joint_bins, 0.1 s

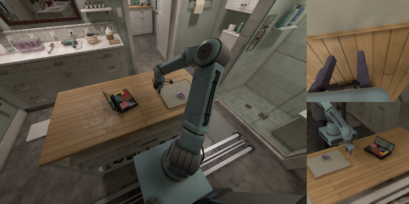R joints 47 42 49 109 -57 57 -85, 530 -104 67, 0 0 -100, -100 -7 0, 44. Torso joints 510. Camera 11 155 633, 60 -24 -77, -38 -93 0

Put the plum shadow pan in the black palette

138 127 127 130 129 126 121 156 128
